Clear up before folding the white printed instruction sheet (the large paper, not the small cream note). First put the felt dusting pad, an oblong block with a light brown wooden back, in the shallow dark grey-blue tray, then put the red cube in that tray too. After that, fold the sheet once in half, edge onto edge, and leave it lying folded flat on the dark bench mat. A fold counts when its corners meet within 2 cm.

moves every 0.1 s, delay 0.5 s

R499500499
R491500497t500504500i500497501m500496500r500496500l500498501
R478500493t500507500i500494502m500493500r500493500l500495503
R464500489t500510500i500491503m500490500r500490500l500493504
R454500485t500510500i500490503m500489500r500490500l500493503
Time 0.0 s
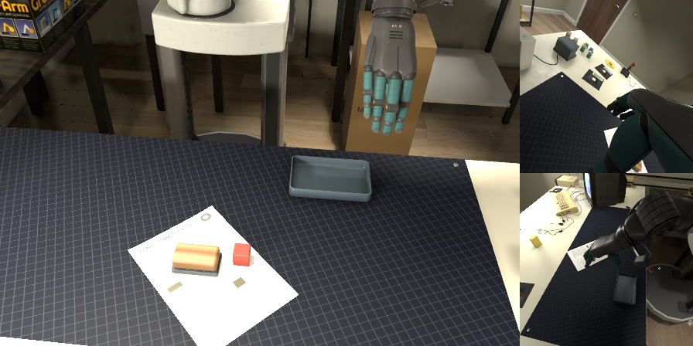C542 R556614415500600500490500401093t515490622i521603619m504605623r487605619l472601598e540570462

R448499483t500506500i500499500m500499500r500495500
R445499483500501500500t500510500i500495501m500497500r500495500l501496502
R444500483t500499500i500498500r500500499l500503499
R445500483t500501500i500495501m500495500r500497500l500501500
R445500483t500500499i500497501m500499500r500497500l500498501
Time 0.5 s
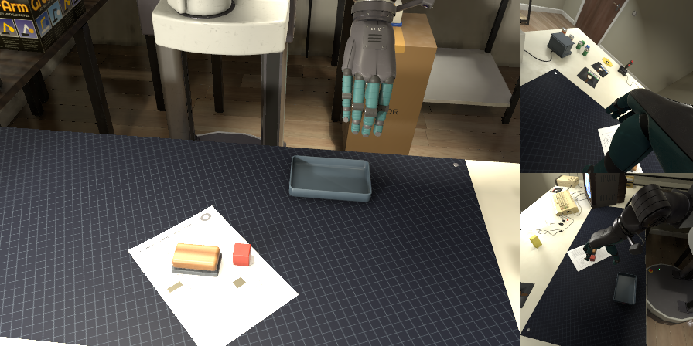C542 R546614412500600500490500401082t515499622i521596621m504596623r488596620l472595602e533570460

R445500483t501513500i500491501m500497500r500497500l500495502
R444500482t500499500i500499500m500498500r500499500l500499500
R444500483t500498500i500501500m500499500l500499500
R445502483t500507499i500497500m500496499
R445505483t500499500i500501500m500499500
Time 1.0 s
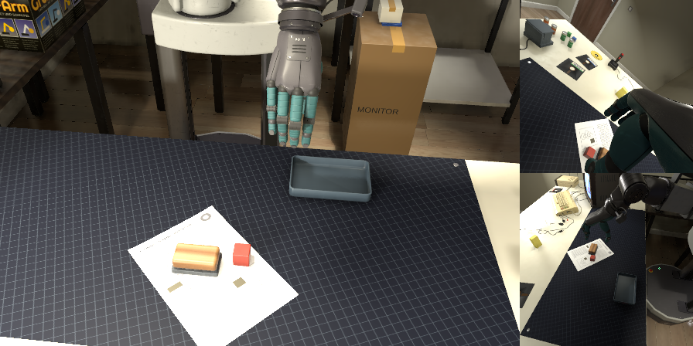C542 R517614403500600501489501401070t515505622i521590623m504591623r488591619l472593603e509571454

R454518486500501500500
R467535490
R481549494t500498500
R492555497499501501500
R498556500
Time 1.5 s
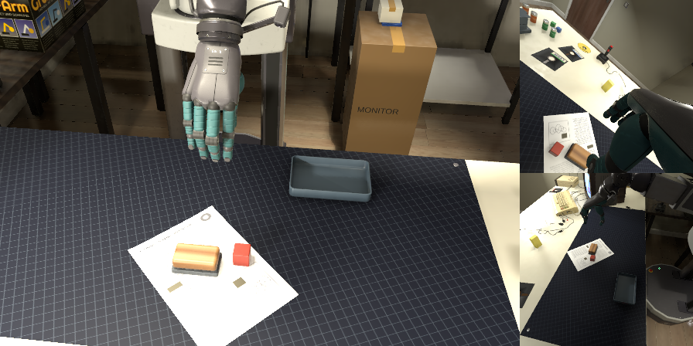C542 R488615394500600501489501401059t515512622i521585623m504587623r488589619l472590604e485571447

R500555500
R500549500500500500500
R499540500
R499525500
R499511500
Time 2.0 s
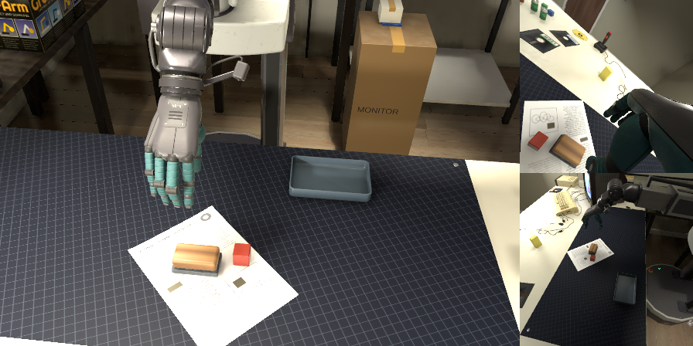C542 R476639390500600500488500401066t515507622i521588623m504588623r488589619l472590604e473592443

hold
hold
hold
hold
hold
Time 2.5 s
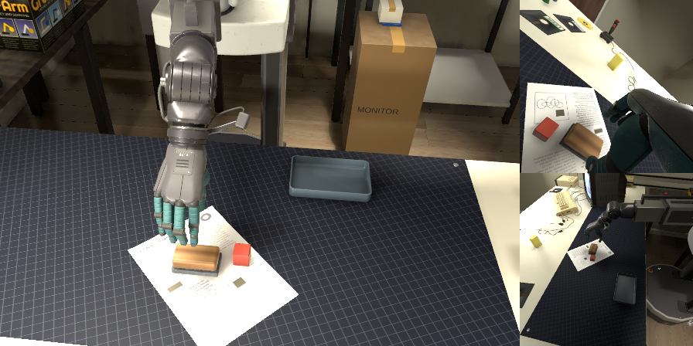C542 R476657390500600500488500401066t515507622i521588623m504588623r488589619l472590604e473606444

R499499499
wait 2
R499502499
R499512497
R499524496500501500500
R499535495
R499539496500501500500
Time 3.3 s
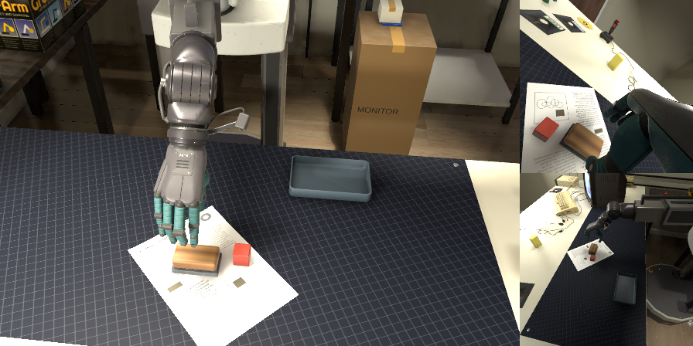C542 R476657390500600500488500401066t515507622i521588623m504588623r488589619l472590604e473606443

R499534498
R500524500
R500513500
hold
hold
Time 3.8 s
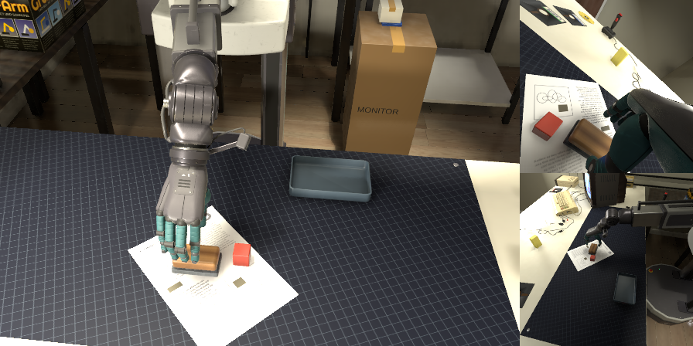C542 R476670389500600500487500401066t515507622i521588623m504588623r488589619l472590604e473617441

hold
Rt500504500i500498500m500497500r500497500l500503499
Rt500507500i500494500m500493500r500493500l500501500
Rt500510500i500491500m500490500r500490500l500497501
Rt500509500i500490500m500489500r500489500l501494502
Ri500490500m500489500r500489500l501493502
Rt500504500m500495500r500495500l500494502
